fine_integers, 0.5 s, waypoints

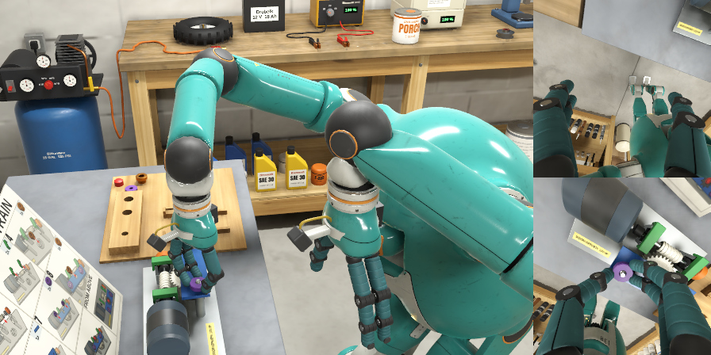R 514 3 90, 0 0 -100, 36 -93 0, 19, tips 0 -19 146, 12 18 147, -12 17 146. L 394 266 228, 0 0 -100, 0 -100 0, 126, tips 0 75 145, 12 -74 147, -12 -74 147. Base. Camera 716 741 742, -35 -79 -51, -91 41 -1
51445,284,9027,30870,5761,39,1943,0,-1927,14555,1151,1796,14656,-1152,1656,14639,39426,26636,22791,31413,14,7,12610,0,7514,14545,1152,-7406,14654,-1151,-7406,14654,0,0,0

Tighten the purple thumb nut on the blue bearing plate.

51466,248,9237,30885,5681,35,2869,0,-2371,14579,1152,2196,14670,-1151,2254,14656,39429,26630,22797,31413,14,9,12610,0,7514,14545,1152,-7407,14654,-1152,-7407,14654,-4,3,0
